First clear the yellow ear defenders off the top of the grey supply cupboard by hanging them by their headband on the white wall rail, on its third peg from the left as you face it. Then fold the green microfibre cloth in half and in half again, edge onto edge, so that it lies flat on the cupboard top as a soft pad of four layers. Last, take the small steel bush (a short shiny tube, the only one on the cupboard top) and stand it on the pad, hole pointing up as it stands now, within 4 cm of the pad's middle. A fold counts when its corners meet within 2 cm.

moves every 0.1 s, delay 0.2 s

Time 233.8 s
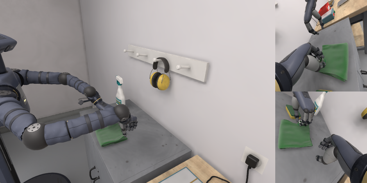C523 R485633425501600507519493598030t515524625i521569626m504570626r487570622l472571609e412592365 L455642456515599491415517549016t515469624i522440625m504437625r488443622l472442610e368594526

hold
L500500501500500499500
hold
hold
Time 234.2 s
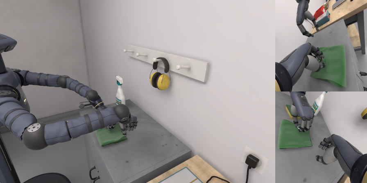C523 R485633425501600507519493598030t515524625i521569626m504570626r487570622l472571609e412592365 L456646451514599491418517554016t515469624i522440625m504437625r488443622l472442610e368597520

L499506500500500501500
L500512500501500501500
L500513499501500501500
L500511500501500501500
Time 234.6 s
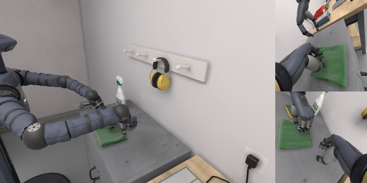C523 R485633425501600507519493598030t515524625i521569626m504570626r487570622l472571609e412592365 L456647452514599491418517554016t515469624i522440625m504437625r488443622l472442610e368597521

L499509500
L499506500
L500503500
Lt501485495i499507498m500506498r500501500
